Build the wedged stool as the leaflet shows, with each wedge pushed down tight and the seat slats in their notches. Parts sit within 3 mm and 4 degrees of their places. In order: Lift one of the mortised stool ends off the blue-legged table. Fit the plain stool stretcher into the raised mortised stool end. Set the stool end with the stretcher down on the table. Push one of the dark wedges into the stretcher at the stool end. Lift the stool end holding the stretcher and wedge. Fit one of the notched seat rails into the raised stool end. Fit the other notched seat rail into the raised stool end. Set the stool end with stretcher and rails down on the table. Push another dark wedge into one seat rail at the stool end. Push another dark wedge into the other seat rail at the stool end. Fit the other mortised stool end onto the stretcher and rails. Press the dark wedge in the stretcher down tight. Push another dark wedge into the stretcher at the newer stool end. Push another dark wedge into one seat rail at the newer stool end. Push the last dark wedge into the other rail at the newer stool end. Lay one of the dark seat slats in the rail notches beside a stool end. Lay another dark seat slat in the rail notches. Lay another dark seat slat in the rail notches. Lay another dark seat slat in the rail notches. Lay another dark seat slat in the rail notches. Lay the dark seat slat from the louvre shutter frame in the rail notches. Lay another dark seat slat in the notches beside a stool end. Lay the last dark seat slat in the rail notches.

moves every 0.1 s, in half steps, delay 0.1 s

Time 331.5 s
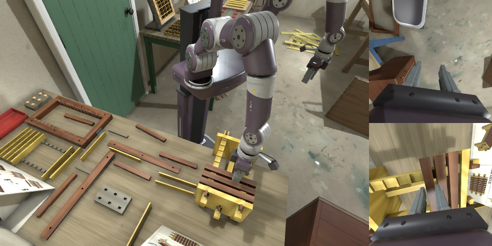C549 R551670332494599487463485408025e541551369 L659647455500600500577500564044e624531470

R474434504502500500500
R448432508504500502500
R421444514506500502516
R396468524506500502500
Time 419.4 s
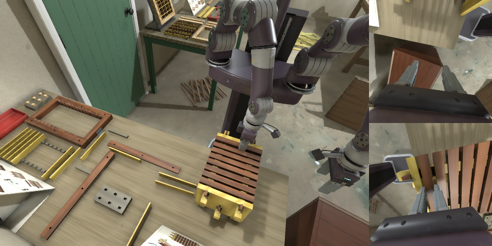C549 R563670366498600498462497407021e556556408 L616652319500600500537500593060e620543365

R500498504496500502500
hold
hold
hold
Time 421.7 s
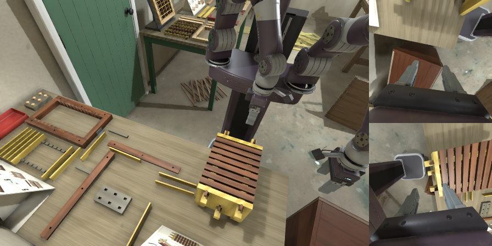C549 R568640382499600498462498407061e553535431 L617652319500600500537500593060e620543365

hold
hold
hold
hold
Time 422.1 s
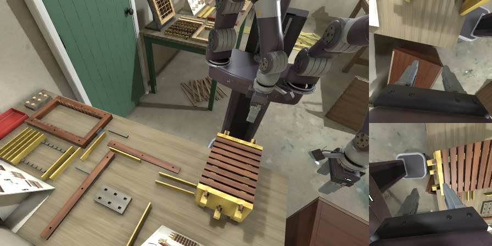C549 R568639383499600500462499407061e553534432 L616652319500600500537500593060e620543365

hold
hold
hold
hold
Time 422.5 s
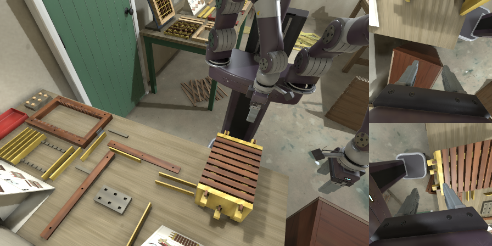C549 R568639383499600500462499407061e553534432 L616652319500600500537500593060e620543365

hold
hold
hold
hold
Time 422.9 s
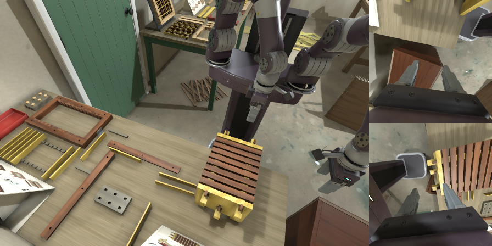C549 R568639383499600500462499407061e553534432 L616652319500600500537500593060e620543365

done
